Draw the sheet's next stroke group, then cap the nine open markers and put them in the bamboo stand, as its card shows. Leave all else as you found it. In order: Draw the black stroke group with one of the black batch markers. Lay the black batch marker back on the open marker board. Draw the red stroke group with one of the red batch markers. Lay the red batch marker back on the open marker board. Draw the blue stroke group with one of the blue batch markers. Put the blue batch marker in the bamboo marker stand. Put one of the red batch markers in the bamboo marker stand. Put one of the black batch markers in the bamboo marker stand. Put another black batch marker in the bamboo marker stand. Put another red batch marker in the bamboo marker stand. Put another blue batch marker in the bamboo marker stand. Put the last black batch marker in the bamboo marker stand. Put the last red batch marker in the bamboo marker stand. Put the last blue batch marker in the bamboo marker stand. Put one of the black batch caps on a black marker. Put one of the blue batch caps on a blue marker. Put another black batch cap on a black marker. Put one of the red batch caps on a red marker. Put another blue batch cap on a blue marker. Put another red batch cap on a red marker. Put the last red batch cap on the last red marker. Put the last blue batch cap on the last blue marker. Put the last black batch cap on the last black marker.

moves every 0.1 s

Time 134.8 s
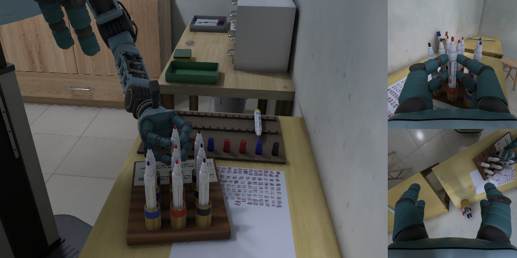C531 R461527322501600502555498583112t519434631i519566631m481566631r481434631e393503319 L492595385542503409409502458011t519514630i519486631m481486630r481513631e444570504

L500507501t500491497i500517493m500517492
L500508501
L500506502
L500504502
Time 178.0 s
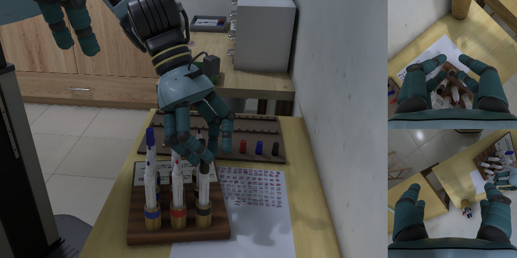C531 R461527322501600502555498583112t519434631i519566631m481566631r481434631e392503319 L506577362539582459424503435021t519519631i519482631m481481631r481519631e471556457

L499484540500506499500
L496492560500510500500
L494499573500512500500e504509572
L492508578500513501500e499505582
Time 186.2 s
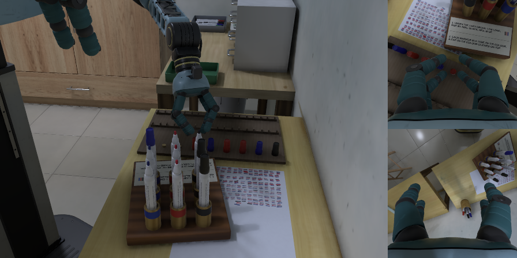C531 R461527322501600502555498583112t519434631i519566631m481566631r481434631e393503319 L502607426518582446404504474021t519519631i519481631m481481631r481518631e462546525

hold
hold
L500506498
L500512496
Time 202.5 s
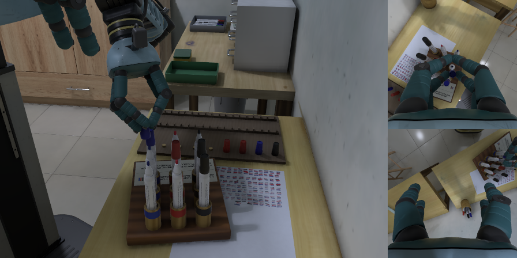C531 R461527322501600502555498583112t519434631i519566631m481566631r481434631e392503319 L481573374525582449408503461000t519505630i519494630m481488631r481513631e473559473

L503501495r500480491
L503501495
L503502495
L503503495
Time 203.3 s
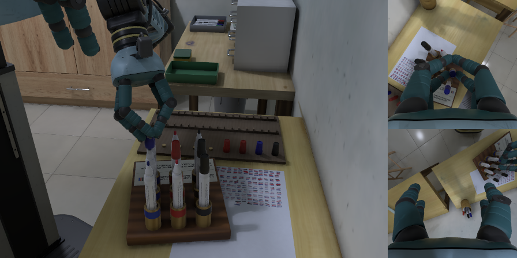C531 R461527322501600502555498583112t519434631i519566631m481566631r481434631e392503319 L483575370525582449408503461000t519505630i519495630m481488631r481513631e472559471

L499507501
L499506501
L500506501
L500506501
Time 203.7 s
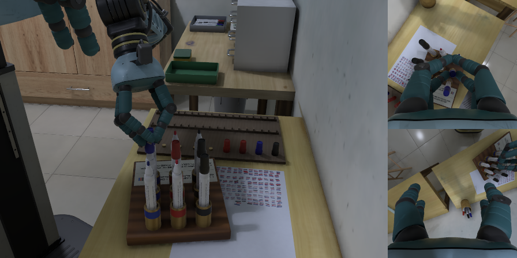C531 R461527322501600502555498583112t519434631i519566631m481566631r481434631e392503319 L483578370525582449408503461000t519505630i519495630m481488631r481513631e472560471

L500506501
L500506501
L500506501
L500508500
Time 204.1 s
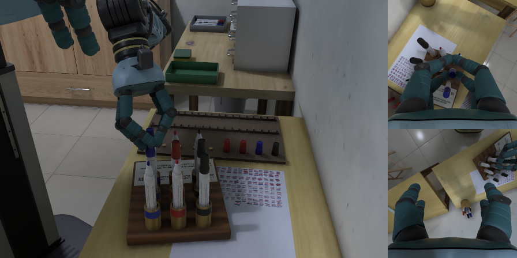C531 R461527322501600502555498583112t519434631i519566631m481566631r481434631e392503319 L483580371525582449408503461000t519505630i519495630m481488631r481513631e471560472

L500507500
L499506500
L499506501
hold
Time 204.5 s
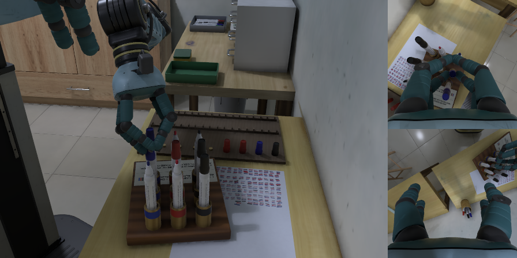C531 R461527322501600502555498583112t519434631i519566631m481566631r481434631e392503319 L483581370525582448408503461000t519505630i519495630m481488631r481513631e471561472

hold
hold
L500501500t500491496i500514493m500518492r500481492
L500498500t500499498i500506496m500510495r500489495
Lt500509501i500493500m500499499r500500499
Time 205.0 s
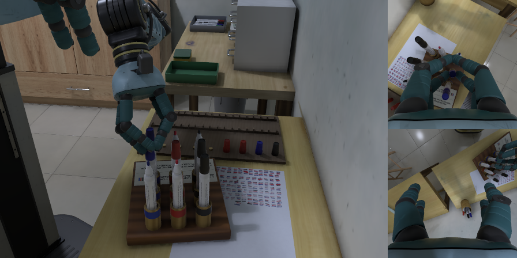C531 R461527322501600502555498583112t519434631i519566631m481566631r481434631e393503319 L483581370525582449408503461000t519506630i519494630m481488631r481513631e471561472

L500497501t500513501i500487501m500493500r500506500
L500488502t500511502i500487502m500493501r500506501
L503479506m500493501r500506501
L512477518m500497500r500503500e511491512
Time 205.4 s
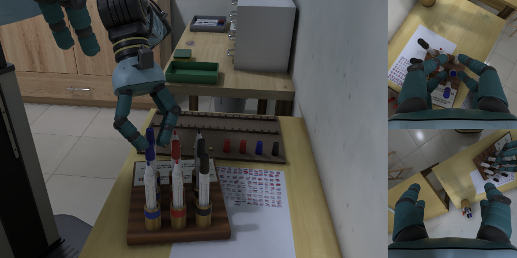C531 R461527322501600502555498583112t519434631i519566631m481566631r481434631e392503319 L484578370525582449408503461019t519518631i519483631m481481631r481519631e471560471

L522482533500502500500r500501500
L534490549500503500500m500501500
L540498559500504500500r500499500
L543507564500504500500
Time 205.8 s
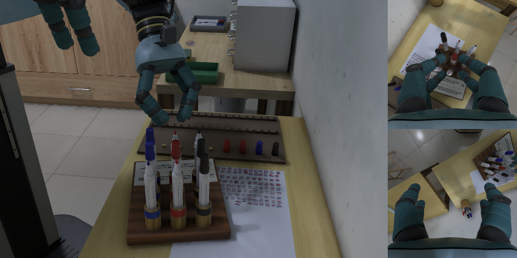C531 R461527322501600502555498583112t519434631i519566631m481566631r481434631e392503319 L493574384523582448407503464021t519519631i519481631m481481631r481520631e475557485

L543515564500504500500
L540526560500504500500e495482562
L537536557500505500500
L535544553501505499500
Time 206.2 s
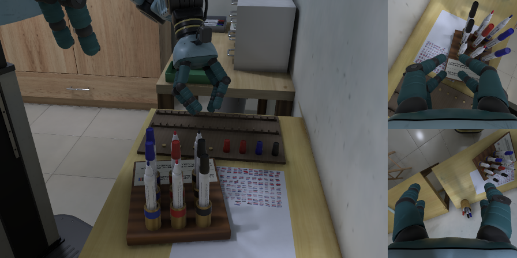C531 R461527322501600502555498583112t519434631i519566631m481566631r481434631e392503319 L507581404520582446405503469021t519519631i519481631m481481631r481519631e474551506

L534548551501504499500
L530548544500503499500
L524545535500502500500
L517538523500502500500
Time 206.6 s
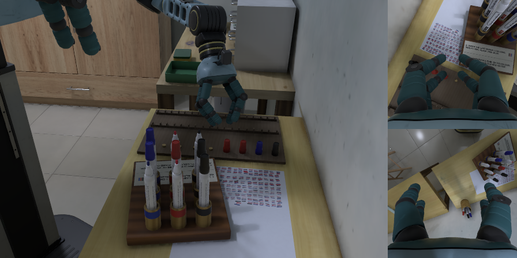C531 R461527322501600502555498583112t519434631i519566631m481566631r481434631e392503319 L518597420518582445404503473021t519519631i519481631m481481631r481519631e470548516

L510531513
L504519505
L501509502
hold
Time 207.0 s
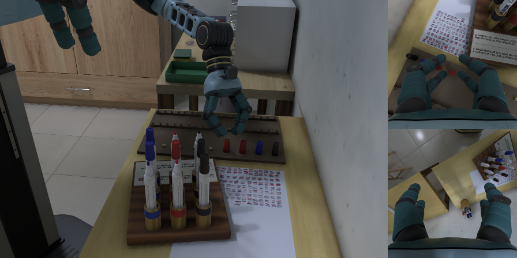C531 R461527322501600502555498583112t519434631i519566631m481566631r481434631e393503319 L521606423517582445403503474021t519519631i519481631m481481631r481519631e469549516

hold
hold
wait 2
L498499499
hold
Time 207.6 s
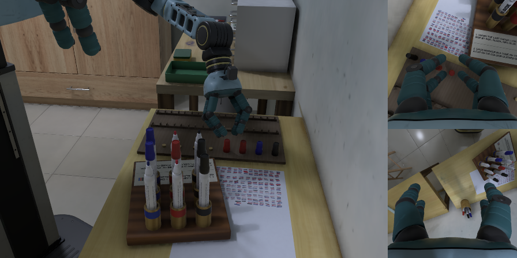C531 R461527322501600502555498583112t519434631i519566631m481566631r481434631e393503319 L521606423517582446403503474021t519519631i519481631m481481631r481519631e469549516

hold
hold
L500507500
L500515500
L500520500
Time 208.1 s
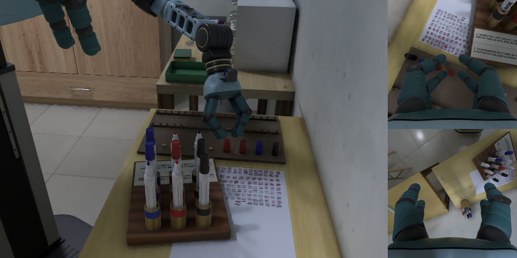C531 R461527322501600502555498583112t519434631i519566631m481566631r481434631e393503319 L521608422517582445403503474021t519519631i519481631m481481631r481519631e468550515

L500520501
L500513501
hold
hold
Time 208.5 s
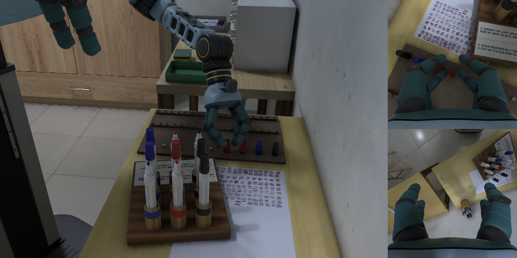C531 R461527322501600502555498583112t519434631i519566631m481566631r481434631e393503319 L521613422517582445403503474021t519519631i519481631m481481631r481519631e468552514

hold
hold
L500500499t500494500i500505500m500505500r500495500
L501501499
Lt500494500i500505500m500505500r500495500
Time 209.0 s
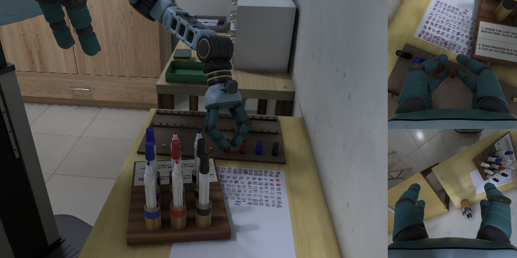C531 R461527322501600502555498583112t519434631i519566631m481566631r481434631e393503319 L521613422517582446403503474013t519514631i519485631m481485631r481515631e468552513

Lt500494500i500505500m500505500r500495500
Lt500494500i500505500m500503500r500499500
Lt500494500i500505500m500500499
Lt500495500i500505500m500500499
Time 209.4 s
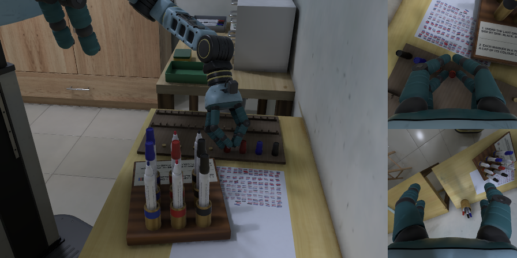C531 R461527322501600502555498583112t519434631i519566631m481566631r481434631e393503319 L521613422518582446403503474001t519507631i519490631m481485631r481515632e468552513

L499499500i500505500
L498493500i500505500
L498486500t500497498i500504498m500505499r500494498
L499476500t500493497i500508496m500510497r500489496
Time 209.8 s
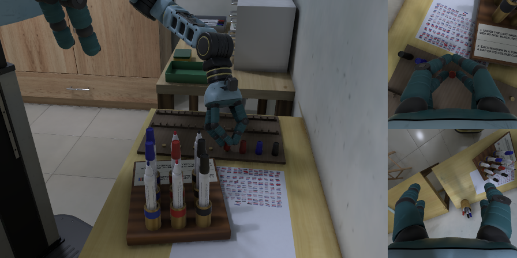C531 R461527322501600502555498583112t519434631i519566631m481566631r481434631e393503319 L521611422518582446403503474000t519505631i519492631m481486631r481514631e468552514

L499467498500499500500t500492496i500510494m500511496r500488495
L496455489500497500500m500511496
L490447479500495500500
L483443464500492500500
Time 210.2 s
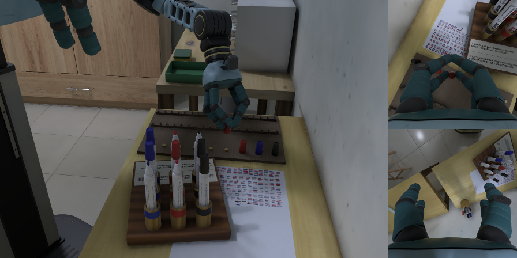C531 R461527322501600502555498583112t519434631i519566631m481566631r481434631e393503319 L520596418520582446405504470000t519504631i519493631m481486631r481513631e470549515

L477445452500489500500t500494497
L473448445500487500500
L471451442500487500500
L470456439500486500500
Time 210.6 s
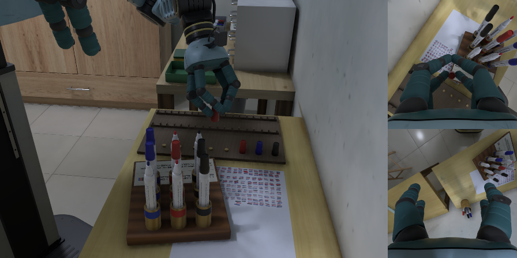C531 R461527322501600502555498583112t519434631i519566631m481566631r481434631e393503319 L511579400527582450410503457000t519504631i519493630m481486631r481513631e474553502

L469462436500486499500e510508426
L467472432499486499500e504505421
L465481431499486499500e498501421
L467490436499487500500e492499427
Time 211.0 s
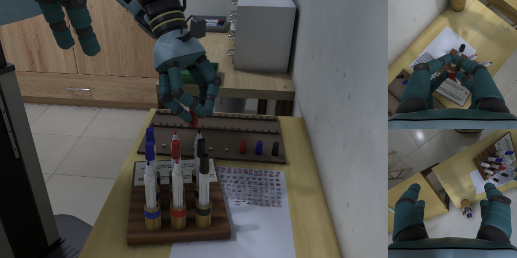C531 R461527322501600502555498583112t519434631i519566631m481566631r481434631e392503319 L501570377535582455418504442000t519504631i519493630m481486631r481513631e477556476

L471496444500489500500e488496437
L478504459500492500500e488497456
L483510474499495500500
L490510488499497500500
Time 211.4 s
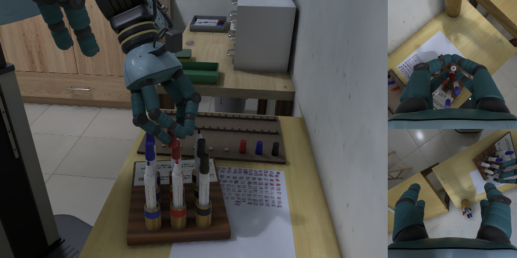C531 R461527322501600502555498583112t519434631i519566631m481566631r481434631e392503319 L493571363539582459424504435000t519504631i519493630m481486631r481512631e473555458

hold
hold
L500501501
hold
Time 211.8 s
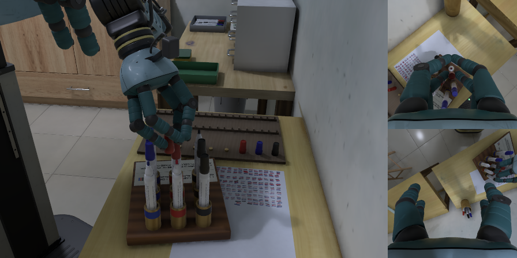C531 R461527322501600502555498583112t519434631i519566631m481566631r481434631e392503319 L493572362540582459425504434000t519504631i519493630m481486631r481512631e472555457

hold
Lt500493496i500511495m500512495r500488495
L501500500t500489494i500517491m500518492r500482492
L502500499i500518491
L504501497t500489494m500518491r500482491
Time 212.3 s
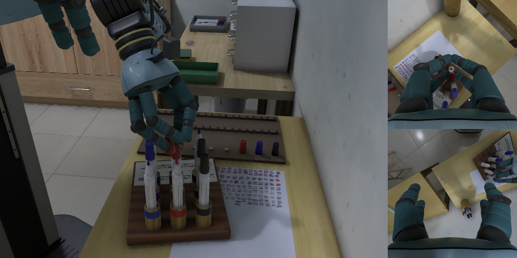C531 R461527322501600502555498583112t519434631i519566631m481566631r481434631e392503319 L493573362539582459425503434000t519504630i519493630m481487631r481512630e472555457

L504501496
L504500496r500482492
L504500497
L504501497m500518492
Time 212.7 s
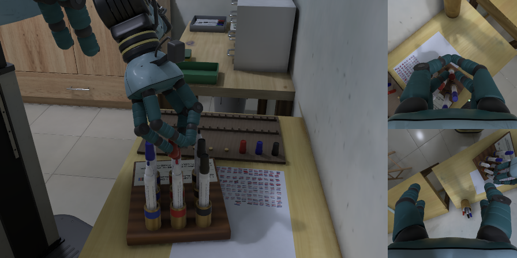C531 R461527322501600502555498583112t519434631i519566631m481566631r481434631e392503319 L495573360539582459425503434000t519503630i519493630m481487630r481512630e472554456

L504503498
L503505498
L502506499
L501507501
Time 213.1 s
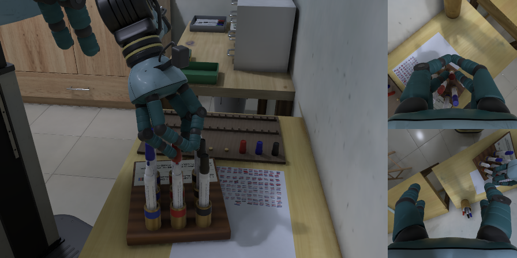C531 R461527322501600502555498583112t519434631i519566631m481566631r481434631e392503319 L496575359539582459425503434000t519503630i519493630m481487630r481511630e472554455

L500507502
L499507503
L499507502
L499507502
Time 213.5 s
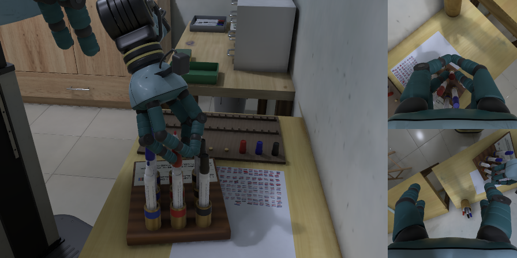C531 R461527322501600502555498583112t519434631i519566631m481566631r481434631e392503319 L496577359539582459425503434000t519503630i519493630m481487630r481511630e471555456

L499507501
L500506501
L500506502
L500506502
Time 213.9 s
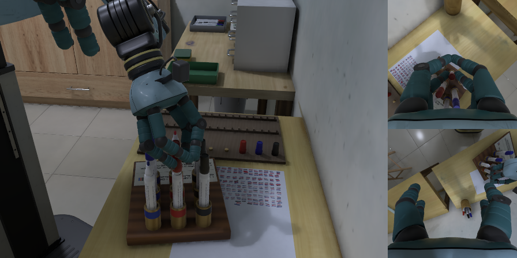C531 R461527322501600502555498583112t519434631i519566631m481566631r481434631e392503319 L496580359539582459425503434000t519503630i519493630m481487630r481511630e471556457

L500506502
L500506501
L499506501
hold
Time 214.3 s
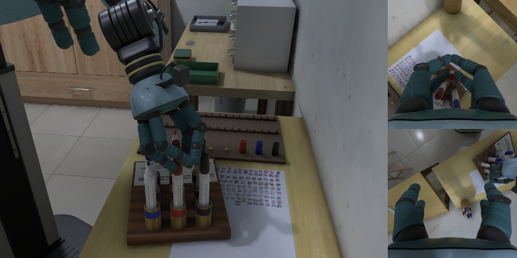C531 R461527322501600502555498583112t519434631i519566631m481566631r481434631e392503319 L496581360540582459425503434000t519503630i519493630m481487630r481511630e470557457

hold
L500504502
hold
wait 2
L500500501i500517491m500517492r500483492
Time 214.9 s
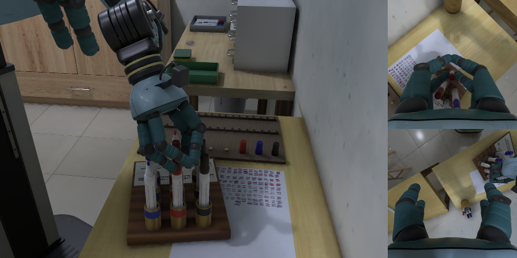C531 R461527322501600502555498583112t519434631i519566631m481566631r481434631e392503319 L496582360539582459425503434000t519503630i519493630m481488630r481511630e470557457

L500497501t500496497i500510495m500511495r500489495
Lt500508500i500497499m500501499r500500499
L500496501t500515501i500489501m500494501r500507501
L500489501i500488501m500493501r500508501
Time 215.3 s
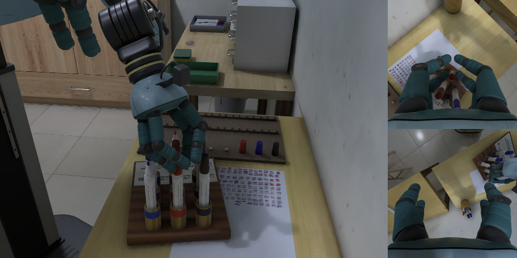C531 R461527322501600502555498583112t519434631i519566631m481566631r481434631e392503319 L496581360539582459425503434009t519514630i519488630m481485631r481515631e470557457

L502481503500501499500m500493501r500507501e507492499
L509479515500503499500m500497500r500503500e512493511
L518482531500505499500e515496527
L526488548500507500500e516500546
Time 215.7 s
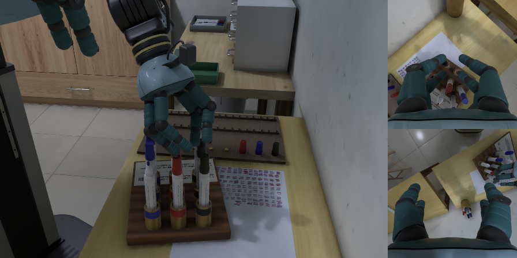C531 R461527322501600502555498583112t519434631i519566631m481566631r481434631e392503319 L500575365539582458422504437021t519519631i519481631m481480631r481519631e473555460

L531493560500509501500e515500558
L535500566500511501500e513498566
L537506568500512500500e508494569
L537515565500512500500e503492567
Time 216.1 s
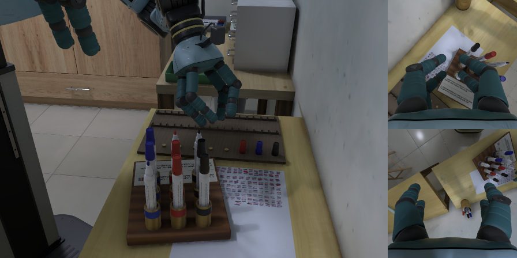C531 R461527322501600502555498583112t519434631i519566631m481566631r481434631e392503319 L511575387533582453415504447021t519519631i519481631m481481631r481519631e478555481

L535524561500512500500
L531532558500513500500
L527538556500513500500
L525539554500513500500
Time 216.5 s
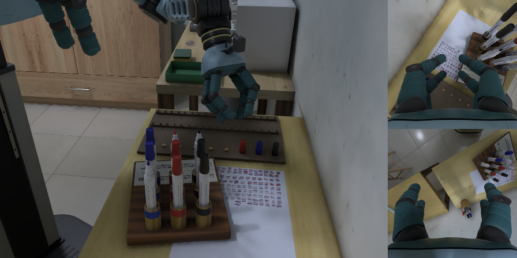C531 R461527322501600502555498583112t519434631i519566631m481566631r481434631e392503319 L522586406525582448408503461022t519519631i519481631m481481631r481519631e476552501

L525539551500512500500
L522539543500510500500
L518540534500508500500
L511536522500505499500
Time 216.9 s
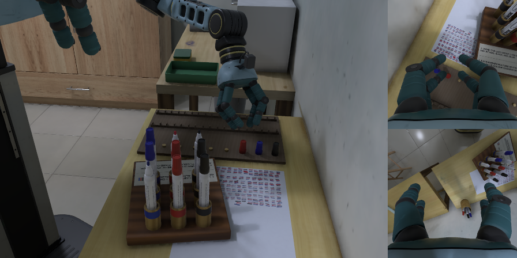C531 R461527322501600502555498583112t519434631i519566631m481566631r481434631e392503319 L529599419518582445404503472022t519519631i519481631m481481631r481519631e473549511

L507530513501503499500
L502519505
hold
hold
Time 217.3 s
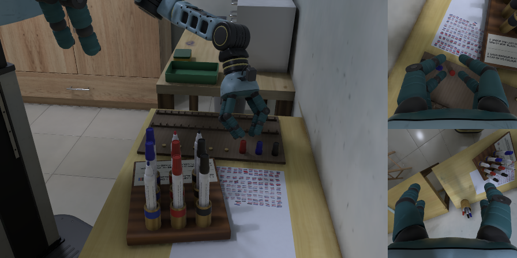C531 R461527322501600502555498583112t519434631i519566631m481566631r481434631e392503319 L530606422518582446404504474022t519519631i519481631m481481631r481519631e472551510

hold
hold
L500506500
L500514500
L500519500
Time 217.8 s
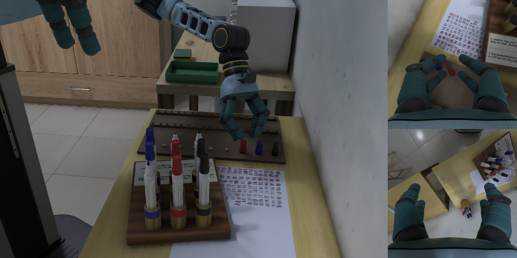C531 R461527322501600502555498583112t519434631i519566631m481566631r481434631e392503319 L531608421518582446404504474022t519519631i519481631m481481631r481519631e472551509

L499518500
L498513500
hold
hold
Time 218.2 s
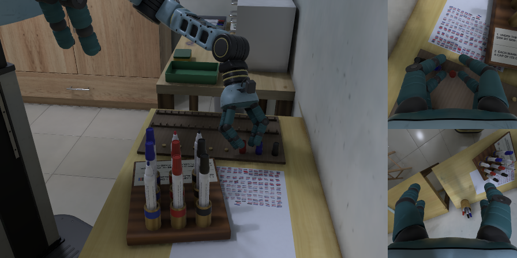C531 R461527322501600502555498583112t519434631i519566631m481566631r481434631e392503319 L531613421518582446404504474022t519519631i519481631m481481631r481519631e471553508

hold
L499499500
hold
Lt500495500i500505500m500504500r500495500
L500500499
L500500498t500495500m500504500r500495500
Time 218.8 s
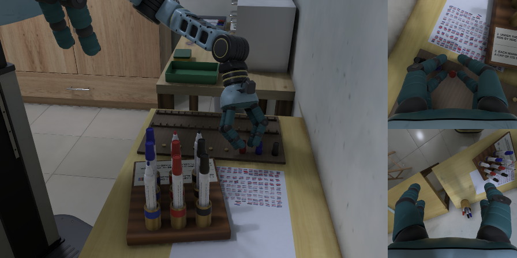C531 R461527322501600502555498583112t519434631i519566631m481566631r481434631e392503319 L531613421518582446404504474015t519515631i519484631m481483631r481516631e471553508

Lt500495500i500505500m500504500r500495500
Lt500495500i500505500m500504500r500495500
Lt500495500i500505500m500499500r500499500
Lt500495500i500505500m500499500r500501500
